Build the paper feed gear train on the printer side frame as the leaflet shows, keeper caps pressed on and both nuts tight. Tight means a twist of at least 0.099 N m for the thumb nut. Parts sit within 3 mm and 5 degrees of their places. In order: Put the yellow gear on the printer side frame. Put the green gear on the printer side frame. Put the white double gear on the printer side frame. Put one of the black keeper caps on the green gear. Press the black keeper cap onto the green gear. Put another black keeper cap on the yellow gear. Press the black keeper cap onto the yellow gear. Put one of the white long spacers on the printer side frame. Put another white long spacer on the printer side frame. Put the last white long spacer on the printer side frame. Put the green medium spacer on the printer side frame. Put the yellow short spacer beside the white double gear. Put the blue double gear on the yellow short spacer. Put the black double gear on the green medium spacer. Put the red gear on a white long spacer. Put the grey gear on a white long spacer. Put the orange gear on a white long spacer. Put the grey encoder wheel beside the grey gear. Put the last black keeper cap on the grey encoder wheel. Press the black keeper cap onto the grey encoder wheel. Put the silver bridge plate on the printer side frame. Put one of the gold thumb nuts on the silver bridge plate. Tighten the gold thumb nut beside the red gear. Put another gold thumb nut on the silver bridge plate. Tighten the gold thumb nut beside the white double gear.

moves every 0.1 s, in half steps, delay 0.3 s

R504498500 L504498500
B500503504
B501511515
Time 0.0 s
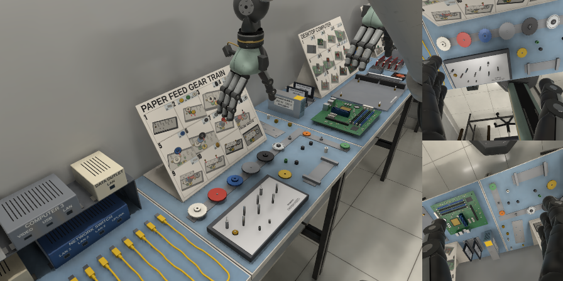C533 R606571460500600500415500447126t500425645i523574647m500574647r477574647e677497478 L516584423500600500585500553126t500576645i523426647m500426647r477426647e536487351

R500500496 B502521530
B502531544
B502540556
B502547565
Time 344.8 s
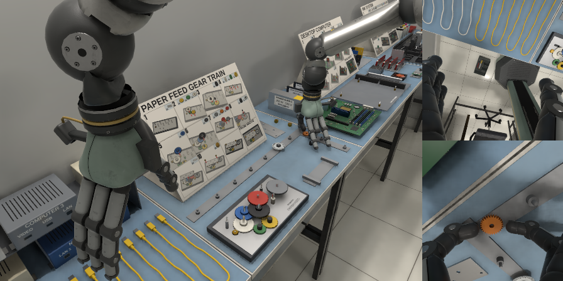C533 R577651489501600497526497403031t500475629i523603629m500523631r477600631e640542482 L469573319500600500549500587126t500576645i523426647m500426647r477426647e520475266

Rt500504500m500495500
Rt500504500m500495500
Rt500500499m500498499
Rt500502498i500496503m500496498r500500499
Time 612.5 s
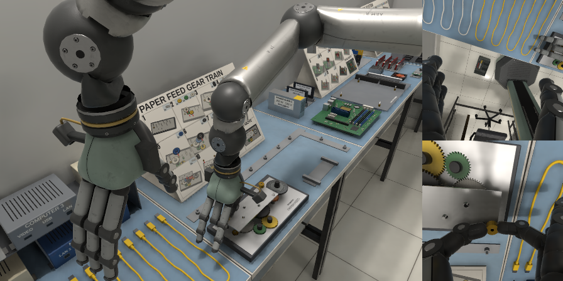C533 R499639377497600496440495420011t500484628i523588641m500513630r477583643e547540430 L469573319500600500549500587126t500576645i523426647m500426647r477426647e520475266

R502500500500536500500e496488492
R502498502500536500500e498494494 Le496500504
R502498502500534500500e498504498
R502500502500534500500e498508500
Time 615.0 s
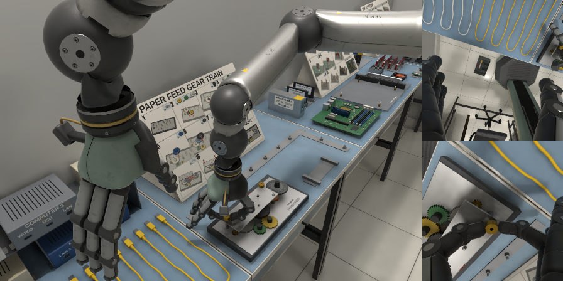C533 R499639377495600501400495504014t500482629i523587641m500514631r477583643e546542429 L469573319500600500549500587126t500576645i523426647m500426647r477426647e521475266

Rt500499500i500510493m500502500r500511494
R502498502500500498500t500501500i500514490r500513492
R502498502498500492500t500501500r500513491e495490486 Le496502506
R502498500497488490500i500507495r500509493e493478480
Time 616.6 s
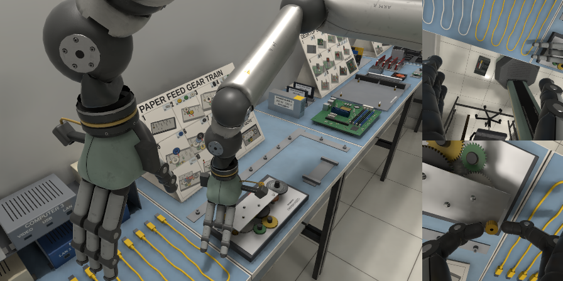C533 R499639377500600500478500403021t500480629i523603629m500518631r477601631e545529422 L469573319500600500549500587126t500576645i523426647m500426647r477426647e521476266

R504498502500404500500e500494494
R504498502500414500500e500500498
R502498502500432500500e498506502
R502498502500458500500e498506502
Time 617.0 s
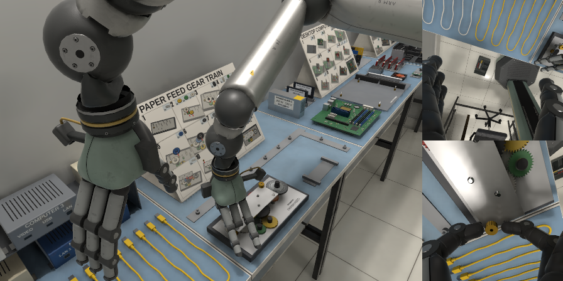C533 R499639377500600500556500417021t500480629i523603629m500518631r477601631e545524419 L469573319500600500549500587126t500576645i523426647m500426647r477426647e521476266

R502498502500482502500e500502500
hold
R502498500500500500500
hold
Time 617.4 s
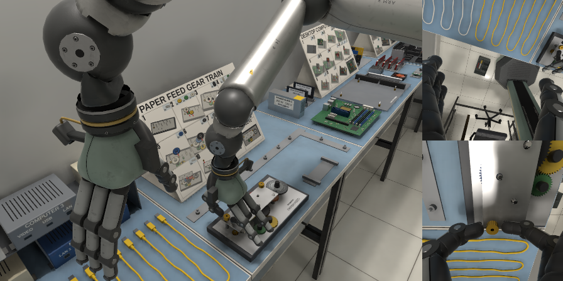C533 R499639377501600500581499441021t500480629i523603629m500518631r477601631e545524419 L469573319500600500549500587126t500576645i523426647m500426647r477426647e521475266

hold
Rt500503500m500496500r500502498
Rt500505500m500495500
Rm500495500
Rt500504500m500495500
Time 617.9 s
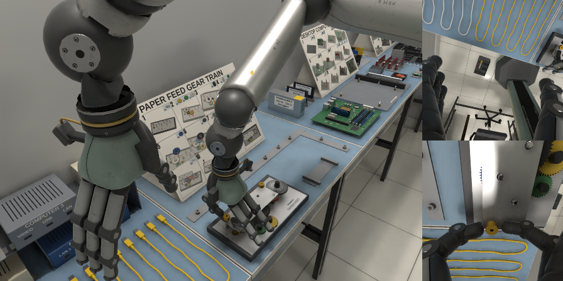C533 R499639377500600500581500442021t500480629i523603629m500518631r477601631e545524419 L469573319500600500549500587126t500576645i523426647m500426647r477426647e521476266

Rt500498500m500495500
Rt500499499m500498499
Rt500501498i500497503m500496497r500499500
R502498502i500495505m500497497r500497502
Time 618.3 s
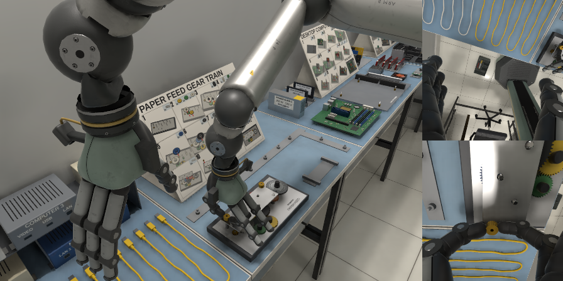C533 R499639377501600500581500441012t500483629i523603629m500513631r477600631e545524419 L469573319500600500549500587126t500576645i523426647m500426647r477426647e521476266

Rt500504499i500493506m500496498r500496503
Ri500494505r500498501
hold
Rt500502499i500498501r500502499
R502498500500510500500
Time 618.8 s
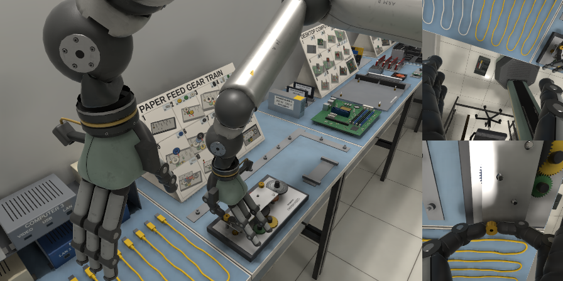C533 R499639377500600500581500441011t500484628i523596635m500513630r477592638e545524419 L469573319500600500549500587126t500576645i523426647m500426647r477426647e521476266

R502498500500530500500i500499500
R502498500500556500500
R502498500500578500500
R502498500500592500500
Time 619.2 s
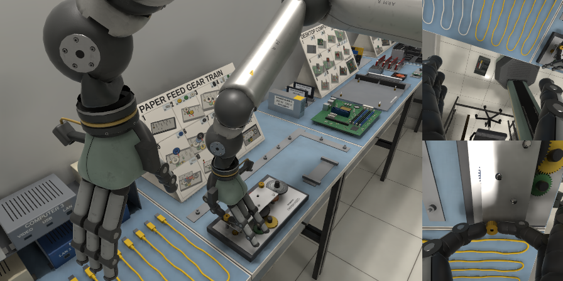C533 R499639377501600500577500437011t500484629i523591639m500513631r477593637e545524419 L469573319500600500549500587126t500576645i523426647m500426647r477426647e521476266

R502498500500596500500e499528512
R502498500500598500500e501526512
R502498500500596500500e500528508
R502498500500598500500e500532508
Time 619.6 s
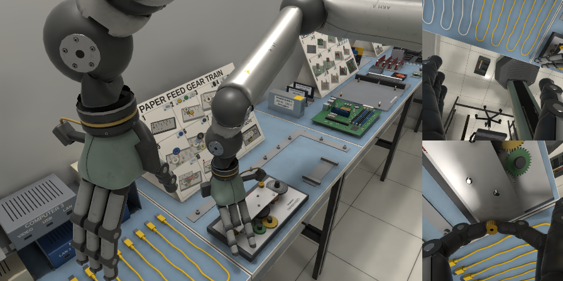C533 R499639377501600500519499402011t500484629i523589640m500513631r477594636e545531423 L469573319500600500549500587126t500576645i523426647m500426647r477426647e521475266

R502498502500598500500e500530508
R502498502500598500500e498514500
R502498502500596500500e498506498 Le492498504
R502498502502596500500e498498496
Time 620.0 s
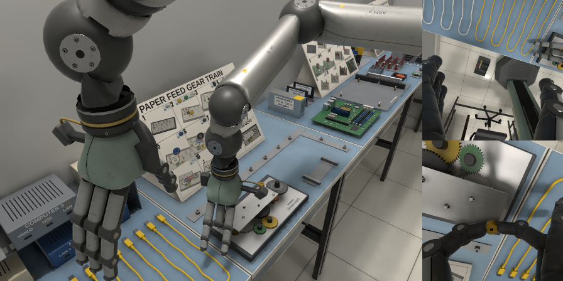C533 R499639377500600499457500410011t500483629i523589640m500512631r477594636e545536425 L469573319500600500549500587126t500576645i523426647m500426647r477426647e521476266

R502498502500596500500e500504498
R502498502500586500500
R502498502500568500500
R502498502500544500500
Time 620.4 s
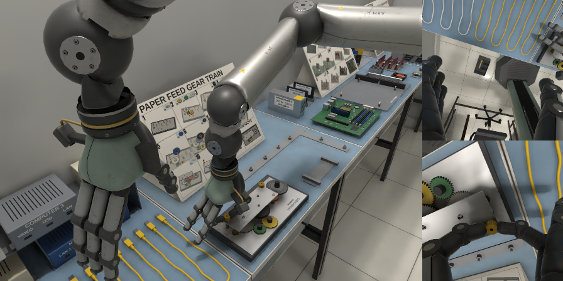C533 R499639377500600500408500461011t500483629i523589640m500512630r477594636e545538426 L469573319500600500549500587126t500576645i523426647m500426647r477426647e520475265

hold
R502498502500504500500
hold
hold
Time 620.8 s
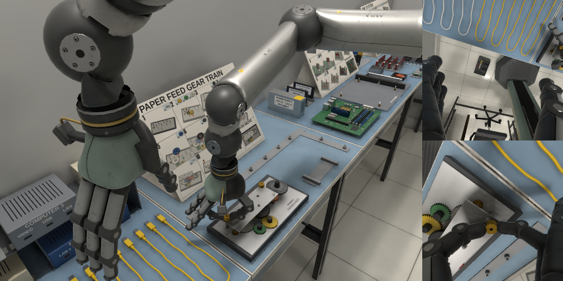C533 R499639377500600500400500503011t500483629i523589640m500512630r477594636e546541427 L469573319500600500549500587126t500576645i523426647m500426647r477426647e521476266

Rt500501500i500503498m500498499
Rt500499500i500501500m500499500
Rm500501500
hold
Rt500499500i500499500m500502500
Rt500499500i500498501m500502500
Rt500496500i500497502m500504500
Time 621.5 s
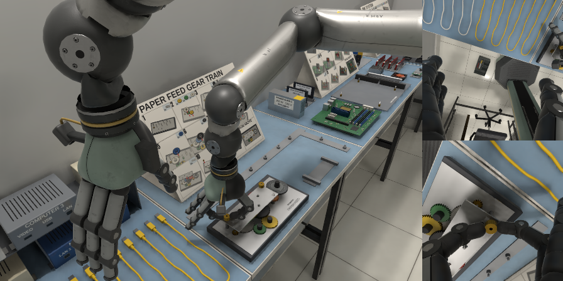C533 R499639377500600500400500503013t500482629i523589640m500513631r477594636e546540427 L469573319500600500549500587126t500576645i523426647m500426647r477426647e521476266

hold
Rt500497500i500501500r500501499
Rt500499500i500510493m500502500r500505496
R502498500500488500500t500501500r500507495
R504498500500470500500r500507494
R504498500500446500500i500507495
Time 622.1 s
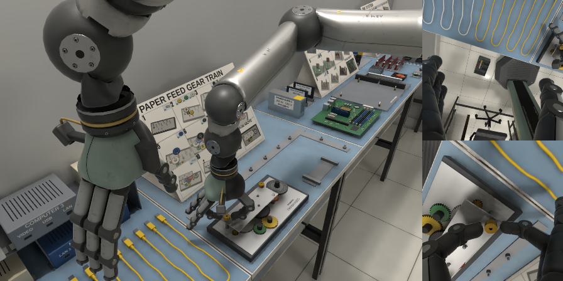C533 R499639377500600500400500503021t500479629i523588641m500517631r477594636e546540427 L469573319500600500549500587126t500576645i523426647m500426647r477426647e521476266

R502498498500422502500i500506495r500503497e497474490
R502498498498406502500i500505495r500504497e497468486
R504496500500402500500
R504498500500404500500i500503497
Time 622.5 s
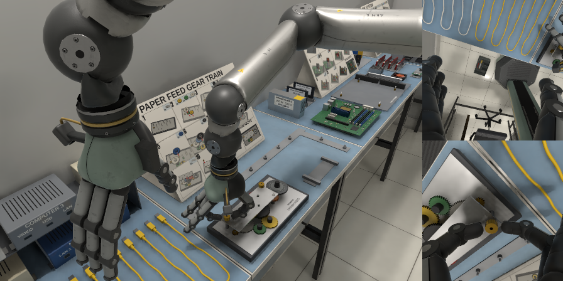C533 R499639377501600500402501482021t500479629i523597634m500518631r477600632e546539426 L469573319500600500549500587126t500576645i523426647m500426647r477426647e521476265

R504498500500402500500r500501499
R504498500500402500500e499470482
R504498500500404500500e499468480
R504498502500402500500e501470480
